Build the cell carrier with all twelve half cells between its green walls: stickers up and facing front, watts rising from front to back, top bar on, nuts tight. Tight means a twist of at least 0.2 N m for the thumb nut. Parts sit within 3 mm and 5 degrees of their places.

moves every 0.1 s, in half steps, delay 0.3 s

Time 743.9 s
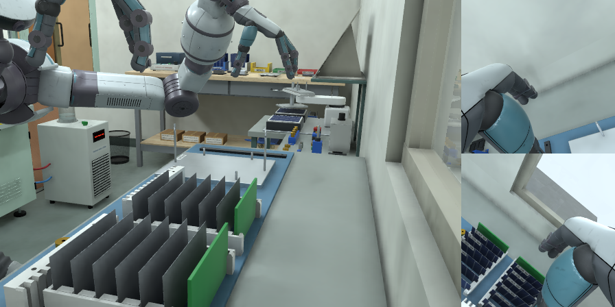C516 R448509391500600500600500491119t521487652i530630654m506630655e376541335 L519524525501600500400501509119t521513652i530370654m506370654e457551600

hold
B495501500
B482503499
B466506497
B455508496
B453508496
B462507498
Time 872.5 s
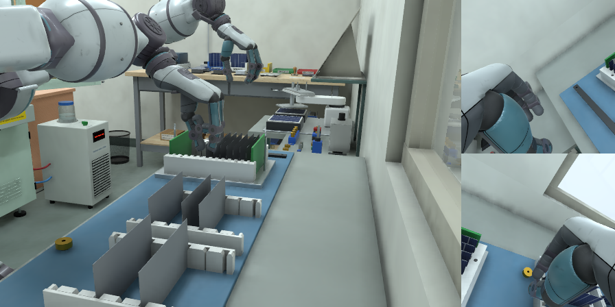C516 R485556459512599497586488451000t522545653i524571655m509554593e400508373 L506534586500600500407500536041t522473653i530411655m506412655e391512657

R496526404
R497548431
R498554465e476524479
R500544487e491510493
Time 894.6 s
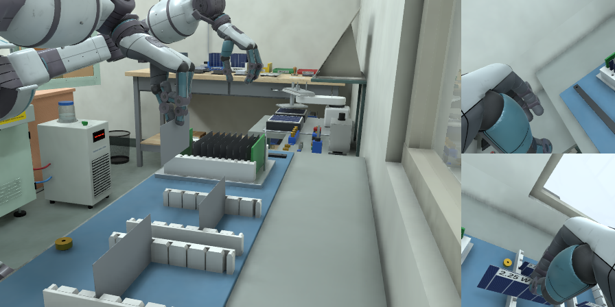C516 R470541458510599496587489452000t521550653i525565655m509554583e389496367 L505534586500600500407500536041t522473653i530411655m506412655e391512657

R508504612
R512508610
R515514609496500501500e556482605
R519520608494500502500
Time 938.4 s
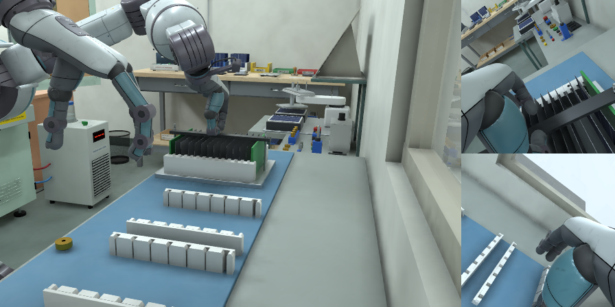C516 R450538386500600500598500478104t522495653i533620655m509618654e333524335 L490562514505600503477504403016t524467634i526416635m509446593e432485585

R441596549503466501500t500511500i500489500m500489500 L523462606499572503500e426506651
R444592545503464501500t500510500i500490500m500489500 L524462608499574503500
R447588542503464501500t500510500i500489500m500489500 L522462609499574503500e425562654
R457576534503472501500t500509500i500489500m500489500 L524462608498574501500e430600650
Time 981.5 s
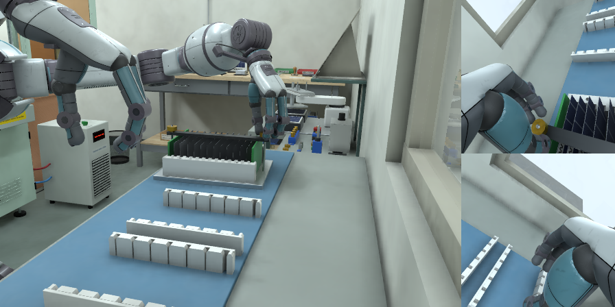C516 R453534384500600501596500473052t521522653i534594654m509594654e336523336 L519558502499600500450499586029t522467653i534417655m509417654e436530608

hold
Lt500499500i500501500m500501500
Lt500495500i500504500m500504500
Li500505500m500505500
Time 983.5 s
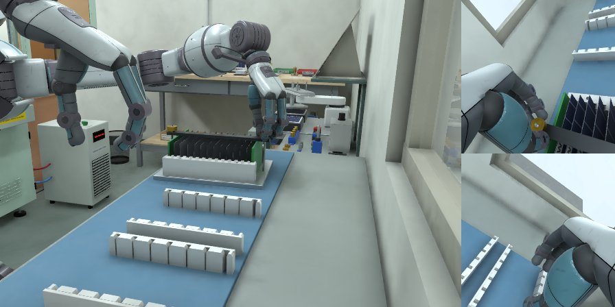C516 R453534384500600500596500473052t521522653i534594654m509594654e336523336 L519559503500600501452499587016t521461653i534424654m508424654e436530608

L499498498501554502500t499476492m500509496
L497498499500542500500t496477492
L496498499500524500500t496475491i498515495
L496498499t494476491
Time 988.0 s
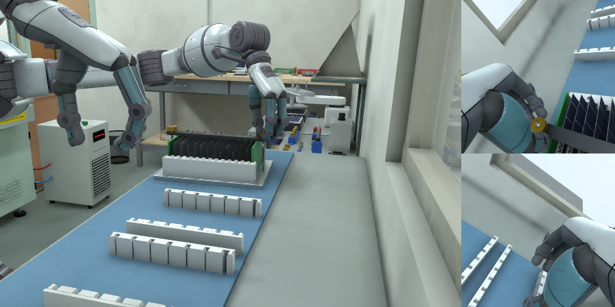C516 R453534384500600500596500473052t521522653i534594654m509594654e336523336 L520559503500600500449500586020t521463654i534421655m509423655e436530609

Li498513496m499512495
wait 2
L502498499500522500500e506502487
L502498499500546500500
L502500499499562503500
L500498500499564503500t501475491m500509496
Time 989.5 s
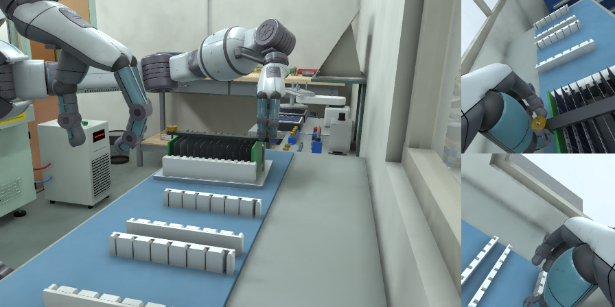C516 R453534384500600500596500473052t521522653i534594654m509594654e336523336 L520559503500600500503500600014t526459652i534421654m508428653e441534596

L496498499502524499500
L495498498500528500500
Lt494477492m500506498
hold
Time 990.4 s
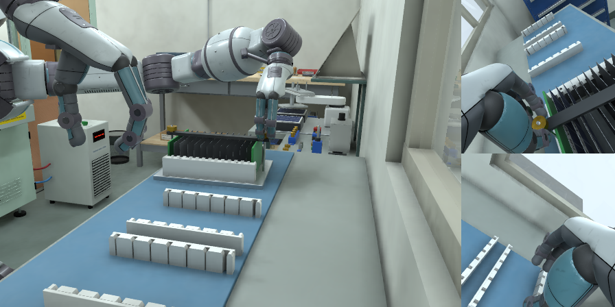C516 R453534384500600500596500473052t521522653i534594654m509594654e336523336 L520559503500600500516500599015t526460653i534421654m508429653e442534591

Lt499500500i500499500
Lt499500500i500499500m500498500
Lt499504500i500495500m500493500
Lt497507500i499494500m501487501
Lt496506500i499496500m502486501
Lt497503500i499500500m501492501
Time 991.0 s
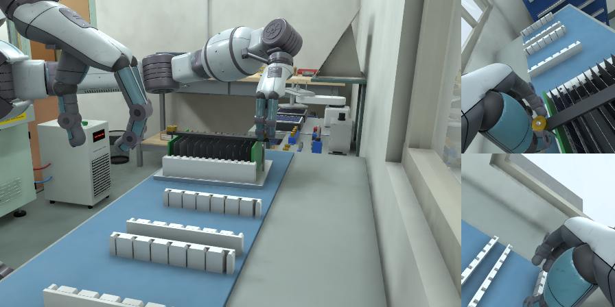C516 R453534384500600500596500473052t521522653i534594654m509594654e336523336 L521559503500600500517500599019t526462653i534419655m508428653e442533591

Li500502500m500499501
Lt499500500m500502501
hold
Li500501500
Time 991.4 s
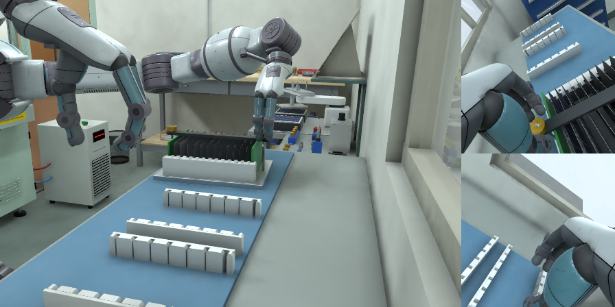C516 R453534384500600500596500473052t521522653i534594654m509594654e336523336 L520559503500600500517500598035t522468653i533414655m509413654e442533591

hold
L500496500t500502500i500498500m500498500
L500482500t500506500i500494500m500494500
L494468502t500509500i500491500m500491500
L477462506500490500500i500493500e490482531
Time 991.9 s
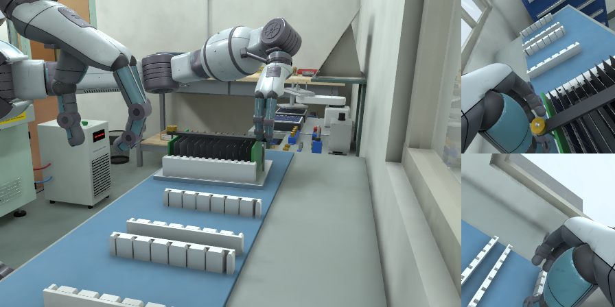C516 R453534384500600500596500473052t521522653i534594654m509594654e336523336 L520559503500600500517500599033t522469653i533416655m509415655e442534591

L457468511502476499500i500496500e478484565
L436476516502454499500e464488602
L420488520500436500500e449492624
L406496523498426501500e437490633
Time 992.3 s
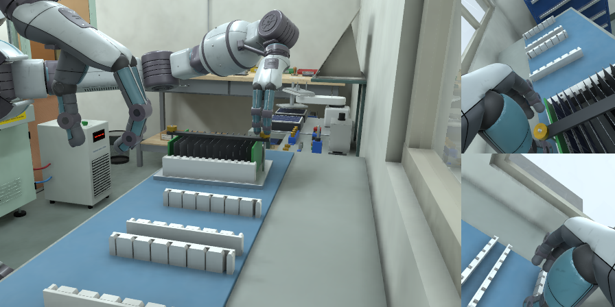C516 R453534383500600501596500473052t521522653i534594654m509594654e336523336 L517553503500600501513500599050t522477653i533407655m509406655e442531593

L400496523498424501500e434480619
L395500522498424501500e436474601
L395500522497426499500e439470585
L394500523497426499500e446468568
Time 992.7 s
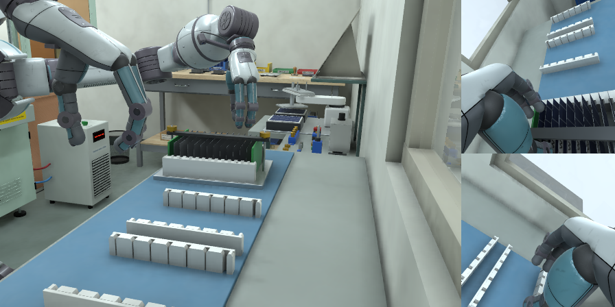C516 R453534384500600501596500473052t521522653i534594654m509594654e336523336 L501551507500600502470498595051t522478653i533406655m509406655e433528615

L395498522498426501500e457466547
L404500521501424502500e475466524
L413506518501428502500e486466509
L429512515503442501500
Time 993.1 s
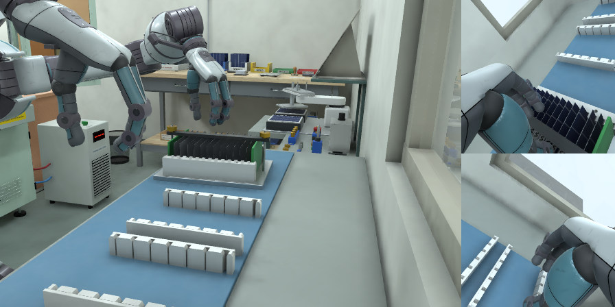C516 R453534384500600501596500473052t521522653i534594654m509594654e336523336 L483551511500600501431500572051t522478653i533406655m509406655e420523633

L443518512503458501500
L465530508503478501500
L482536504
L494532502
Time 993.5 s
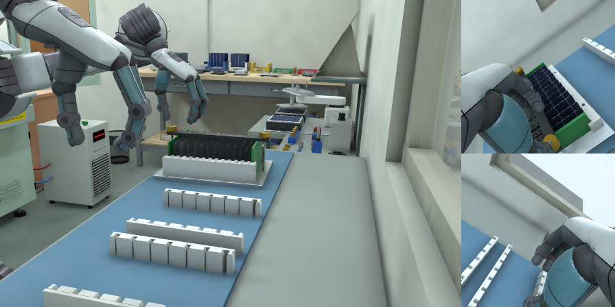C516 R453534384500600501596500473052t521522653i534594654m509594654e336523336 L463552515500600500404500529051t522478653i533406655m509406655e416517636

L500522500501500502500
L502510499
hold
Lm500499500
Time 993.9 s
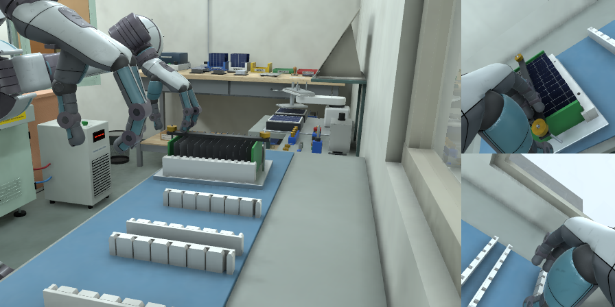C516 R453534384500600500596500473052t521522653i534594654m509594654e336523336 L460558516500600500403500523051t522478653i533406655m509406655e416518636

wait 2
Li501499500
hold
L506502498i501498500
L518492496501500502500
L527488497m500499501
L528490507i499500500
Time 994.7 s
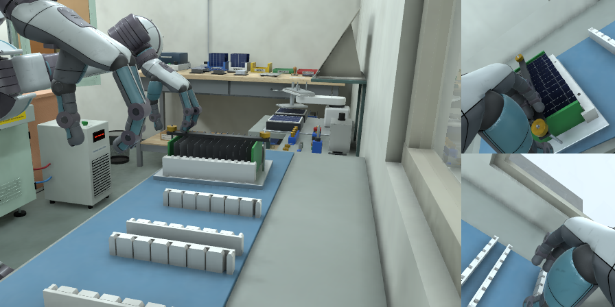C516 R453534384500600500596500473052t521522653i534594654m509594654e336523336 L460558516501600500403501522051t522478653i534406654m509406654e416519637

L529496515e494500506
L539498520i500501500e491500512
L545500507i500501500m500501499e502502499
L546502486t499495500e517502481
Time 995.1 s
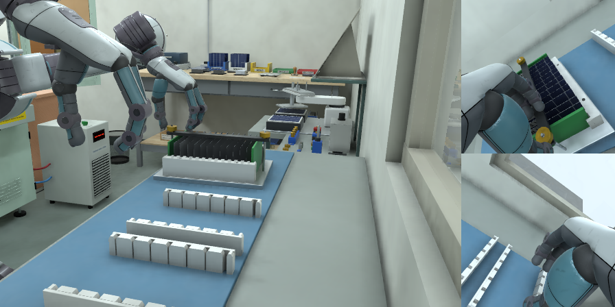C516 R453534384500600500596500473052t521522653i534594654m509594654e336523336 L464557516500600500403500523054t522479653i534405654m509405655e417519636

L532504463t500496500e528496465
L510502450t502495500e530492460
L485502452t505496500e524490466
L463502462t509499501
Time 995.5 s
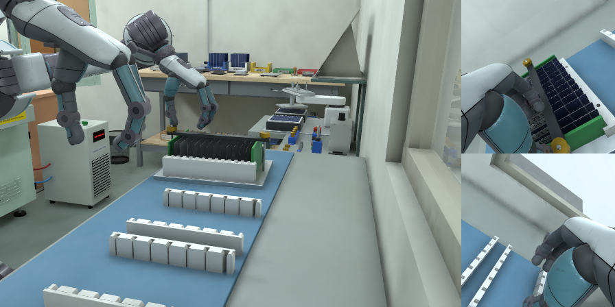C516 R453534384500600500596500473052t521522653i534594654m509594654e336523336 L471556518500600500403500523055t519481653i534406654m509406654e418519635

L455500488499498498500t506503501
L454500514t503504501
L465500532t499503500
L475500537
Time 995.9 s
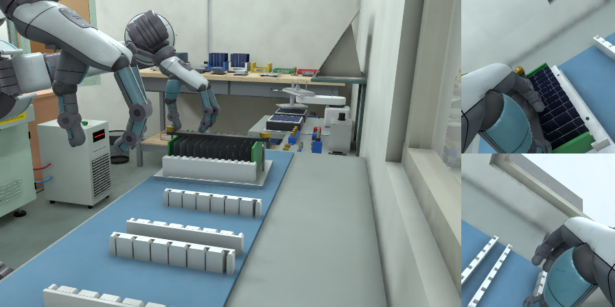C516 R453534383500600500596500473052t521522653i534594654m509594654e336523336 L471556509500600500403500523047t521473653i534406654m509406654e422517629

L485500529t497502499
Lt498501500
L499500503
hold
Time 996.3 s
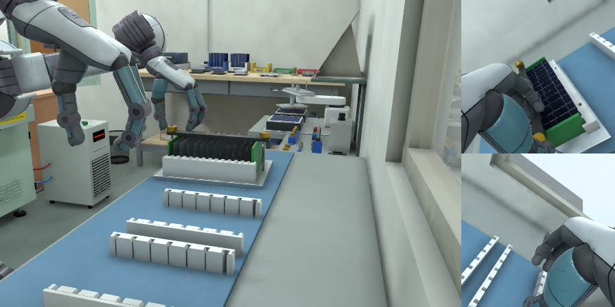C516 R453534384500600500596500473052t521522653i534594654m509594654e336523336 L464556513501600500402501522051t524477653i534406654m509406654e419518634

hold
L489504504t500498500i500501500m500501500
L480508505500494500500t500495500i500504500m500504500
L482508502500458500500t500495500i500504500e519478470
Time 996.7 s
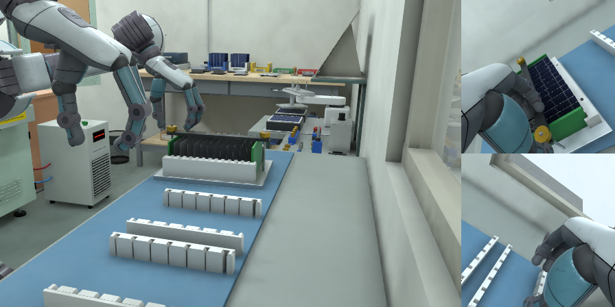C516 R453534384500600500596500473052t521522653i534594654m509594654e336523336 L462556515501600500402501522052t521479653i534406654m509406654e417518635

L493504498501418502500t500495500i500504500m500504500e547460428
L500498494502396499500t500496500i500504500m500504500
L502500493503392501500t500496500i500504500m500504500e559448390
L501500496504392501500t500496500i500504500m500504500e537402389
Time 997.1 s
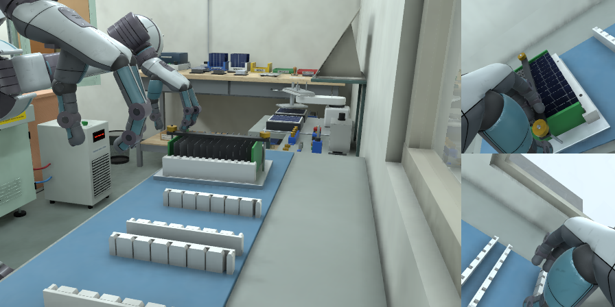C516 R453534384500600500596500473052t521522653i534594654m509594654e336523336 L460558516500600500402500519047t521476653i534408654m509408654e418517634

L501498497504390501500t500496500i500504500m500504500e513360387
L500496500504388501500t500496500i500504501m500504501e509384393
L502496499504392501500t500495500i500504501m500504501e510424407
L504500499504426501500t500495500i500505500m500505500
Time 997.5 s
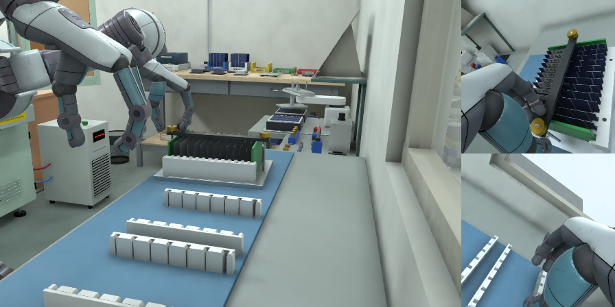C516 R453534384500600500596500473052t521522653i534594654m509594654e336523336 L460558515499600498417498444036t522470653i534414654m509414654e428506615

Lt500495500i500507500m500506500e504482469
Lt500495500i500507500m500506500
L498500501500504500500t500495500i500501500m500500499
L497502499500540500500t500496499i499504499m500503499
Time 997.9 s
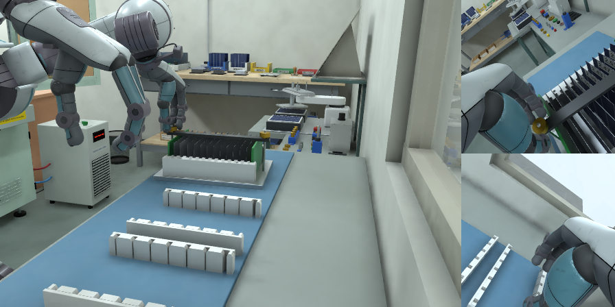C516 R453534383500600500596500473052t521522653i534594654m509594654e336523336 L460558515501600499472499404025t522465653i534419655m509419655e429489599

L497502499500584500500t500487496i499509497m499508497e476502559
L499500503500612500500t501479492i498515495m499513495
L497500503498618501500t502475491i497516494m499515494e455518607
L499500503498618501500i497516495
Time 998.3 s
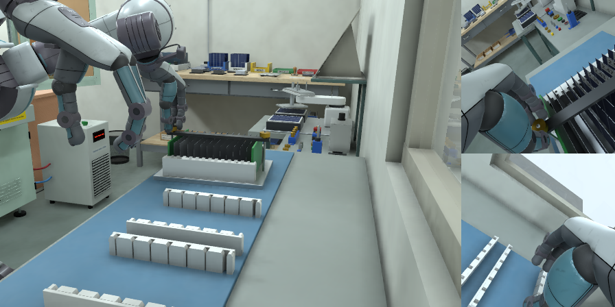C516 R453534384500600500596500473052t521522653i534594654m509594654e336523336 L460558515500600500466500406019t522461654i534422656m509421655e429488599

L499498503497618499500t501475491i497515495e440546625
L499500503497614499500
L499500503496610499500e439562609
L499500504496602499500
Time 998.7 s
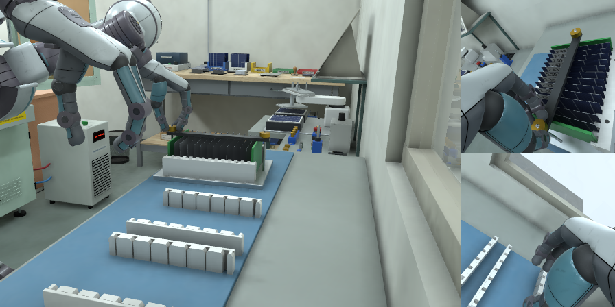C516 R453534384500600501596500473052t521522653i534594654m509594654e336523336 L460558516499600501410500457015t523460653i534425655m508424654e422492617

L501500504496594499500e452554574
L501500502496590501500
L501500502496586501500e474538539
L503500501496584501500
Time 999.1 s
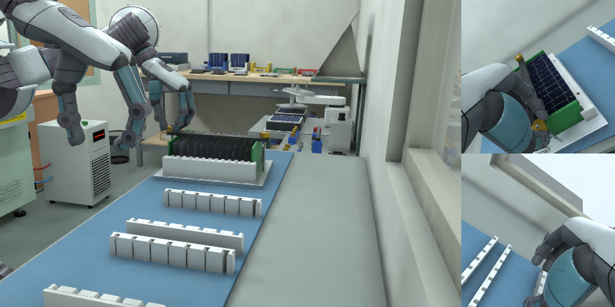C516 R453534384500600500596500473052t521522653i534594654m509594654e336523336 L459558516500600501405500530015t523460653i534425655m508424654e411502637

L503500501496582501500
L503500501498582501500
L503502501498582501500t499475491m500512495e524534485
L504502501499584503500
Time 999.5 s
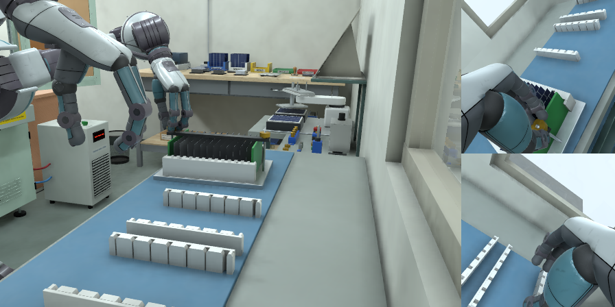C516 R453534384500600500596500473052t521522653i534594654m509594654e336523336 L459558516501600501438500579015t523460653i534425655m508424654e406510645

L504504499499590503500
L504506499501596502500e557532446
L504506499501604502500
L503504497501610502500e574520410
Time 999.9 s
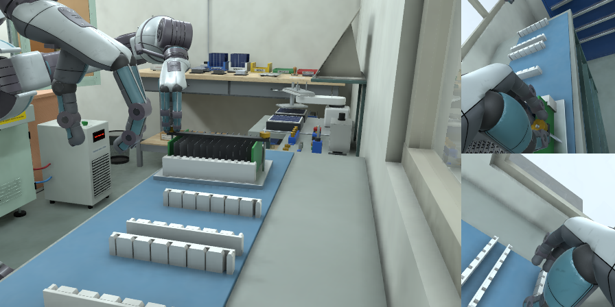C516 R453534384500600500596500473052t521522653i534594654m509594654e336523336 L460558516501600500490500599015t523460653i534425655m508424654e410517643

L503504497501584502500
L503504497503544501500
Lt496474491
hold
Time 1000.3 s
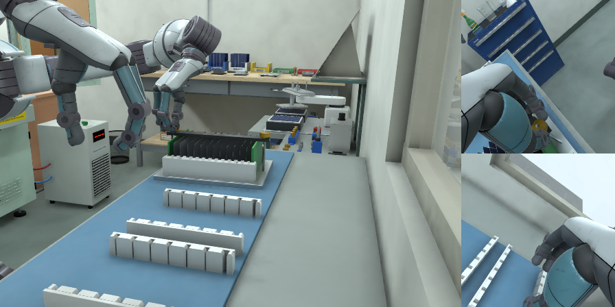C516 R453534384500600500596500473052t521522653i534594654m509594654e336523336 L460558517501600499556501583015t524460653i534425655m508424654e422524631

hold
Lt496483494i499509497m500507497
Lt499496499i500502499m500502499
Lt500501500i500499500m500499500
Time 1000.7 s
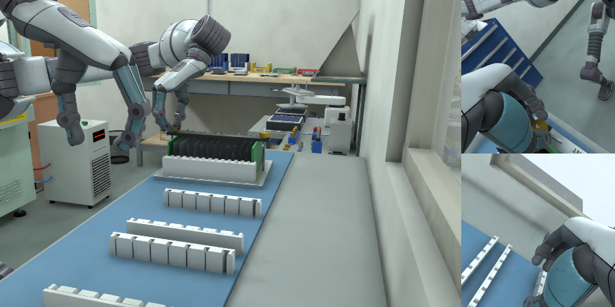C516 R453534384500600500596500473052t521522653i534594654m509594654e336524336 L460558516500600499570500571015t525460653i534425655m508425654e426524625

hold
Lt499500500i499500500m500499500
Lt499501500i499499500m500499500
Lt499503500i499497500m500496500
Lt497506499i500493499m501493500
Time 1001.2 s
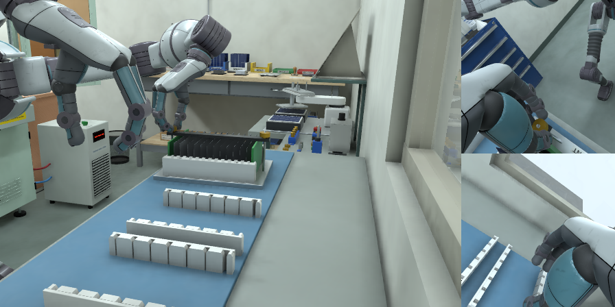C516 R453534384500600500596500473052t521522653i534594654m509594654e336524336 L460558516500600500570500571019t526462653i534423655m508424654e426524625

Lt496505499m501492500
Lt497502500i500497500m501497501
L500498500500488500500
L498494501500450500500t499499500i500501500e470490540
L499490503500416500500t499499500e444478571
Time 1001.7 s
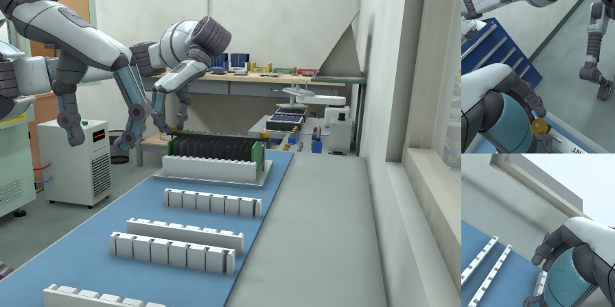C516 R453534384500600500596500473052t521522653i534594654m509594654e336524336 L460559516500600500571500571028t524467653i533418654m508419654e426524625

L497490503499396498500i500501500e431470582
L495496504497396499500e431468573
L496498501497402499500
L497500499497410499500
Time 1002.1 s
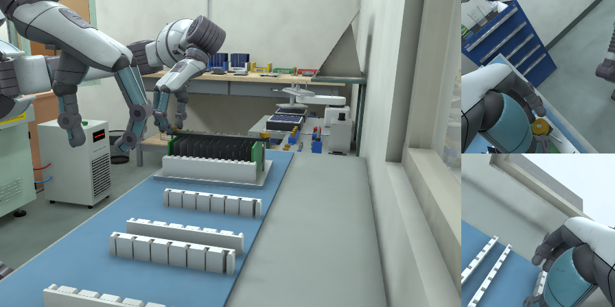C516 R453534384500600501596500473052t521522653i534594654m509594654e336523336 L460558516500600501547499588030t522467653i534417654m509417655e421522632

L499500498497416499500
L499500498497418497500e467460520
L498498501499418496500
L496498499499418498500e498480494
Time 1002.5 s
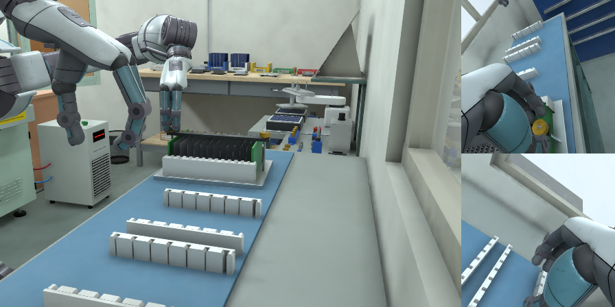C516 R453534384500600500596500473052t521522653i534594654m509594654e336523336 L460557516500600501488499599029t522467653i534417655m509417655e410516643

L497498499499418498500e523518481
L501502497501412497500e549546466
L502502499502404499500e565540443
L501502497501418497500
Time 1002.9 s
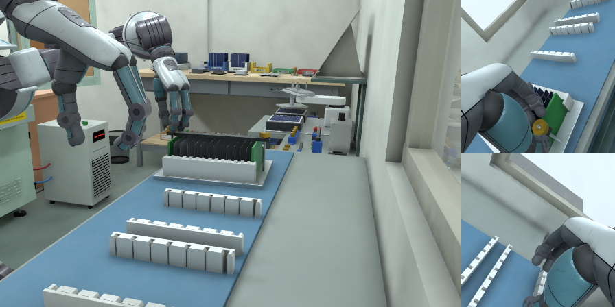C516 R453534384500600500596500473052t521522653i534594654m509594654e336523336 L460557516500600500437500578029t522467653i533417655m509417655e406509645

L499502498501454497500
L499500498
hold
hold
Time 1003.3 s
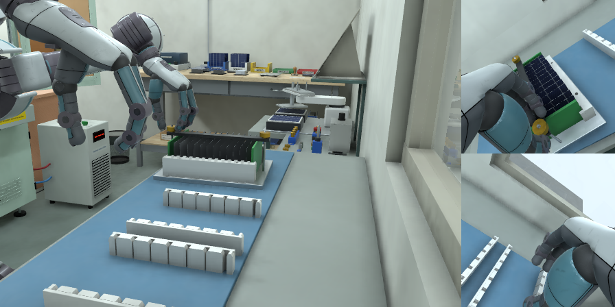C516 R453534384500600500596500473052t521522653i534594654m509594654e336523336 L459558516499600498402500522029t522467653i533417655m509417655e416516637

hold
hold
Lt500499500i500502500m500503500
Lt500496500i500505500m500506500
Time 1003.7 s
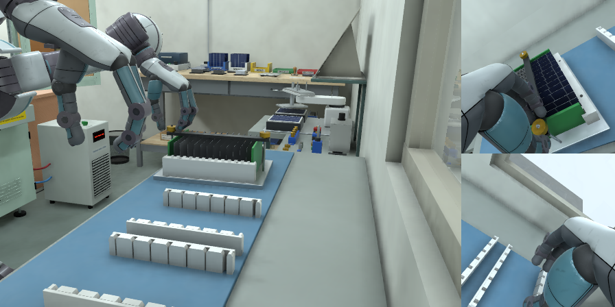C516 R453534384500600500596500473052t521522653i534594654m509594654e336523336 L459558516500600499401500515029t522467653i533417655m509417655e417515635

Lt500492500i500508500m500509500
Lt500490500i500507500m500506499
Lt500497500i500501500m500502499
Lt500492497i499504498m499506497
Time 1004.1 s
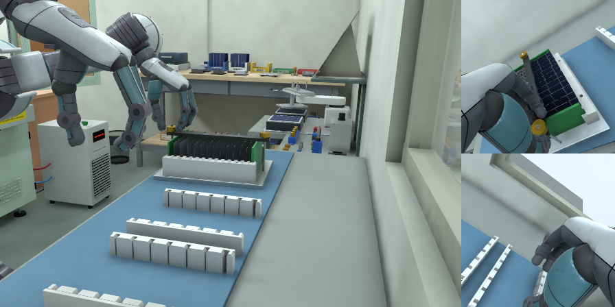C516 R453534384500600500596500473052t521522653i534594654m509594654e336523336 L459558516500600499401500515026t522466653i534419655m509420655e417515635

Lt501482493i498509496m499511495
Lt502475491i498513496m499515494
L500500500500506500500t501482494i499508497m500511495
L501500502500538500500t501484495i499507498m500509496
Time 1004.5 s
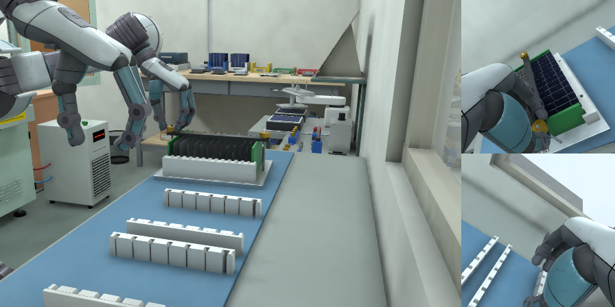C516 R453534384500600500596500473052t521522653i534594654m509594654e336523336 L459558516500600499401500515019t522462653i534423655m509422655e417515635

L501500502500574500500t501483495m500510496
L499500503500592500500t500480493i498508497m499511495e459534553
L501500502498592501500t499476492i498511496m499512495
L500500500498590501500t497477492i498513496
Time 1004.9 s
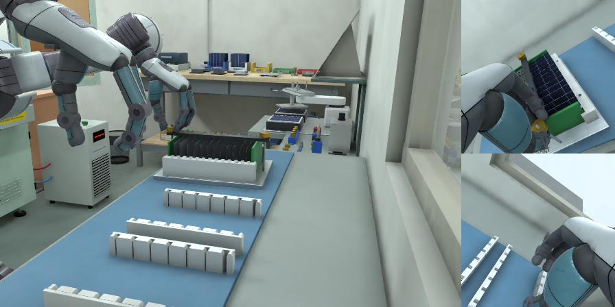C516 R453534384500600500596500473052t521522653i534594654m509594654e336523336 L459558516500600500403500524017t523461653i534425654m509423654e416517637

L499500498498590501500i498515495m500509496
L499500498498588501500t493479492e508530497
L499502498497590503500
L497502497499592503500t489479492m501505497
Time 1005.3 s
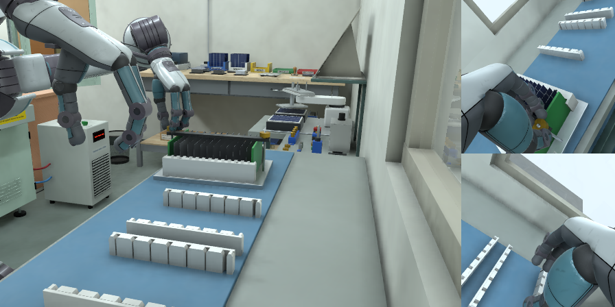C516 R453534384500600500596500473052t521522653i534594654m509594654e336523336 L460558517501600501435500576014t528459652i534423654m508426653e410523645

L496504495501596502500i498518494m501504498e548528451
L494504494501592502500t492479492i498519494m501502499
L492502494501562502500m501500501
Lt501479493i497521494
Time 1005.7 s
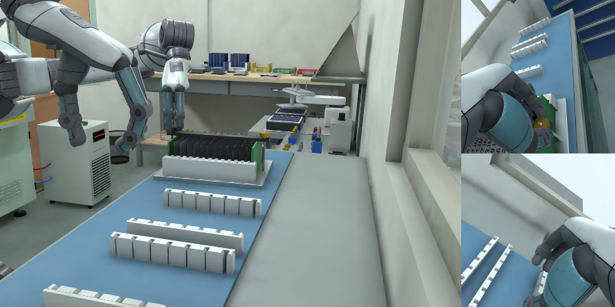C516 R453534384500600500596500473052t521522653i534594654m509594654e336523336 L461558517501600499489501599013t527459652i534420655m507431652e413530642

Lt505479493m501496503
Lt508480494i496521493m501498502
Li497518494
Lt504490497i499510497m500499500
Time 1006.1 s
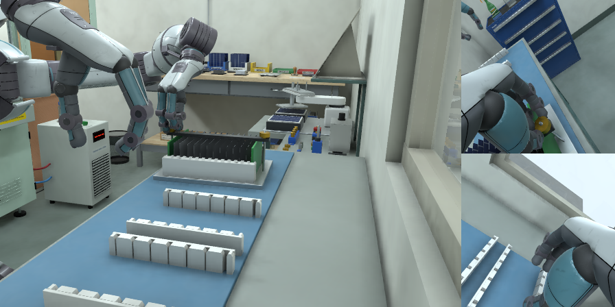C516 R454534383500600500596500473052t521522653i534594654m509594654e336523336 L462558516501600498531501595007t514456650i534421655m508435650e420533634

Lt499500500i501500500m500499500
Lt500501500
Li500499500m500498501
Lt501500500m500497501
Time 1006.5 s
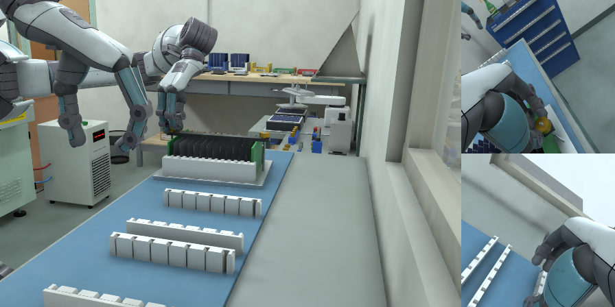C516 R453534384500600500596500473052t521522653i534594654m509594654e336523336 L462558516500600499531501595007t514456651i534421655m509435651e420533634

Lt501501500i500499500m500496501
Lt501506500i499495499m501490501
Lt505509501i499495499m501484503
Lt506508501i499497499m502480504
Lt505503501i500501500m502479505
L496500501502476499500t503501501i500503500m501492502
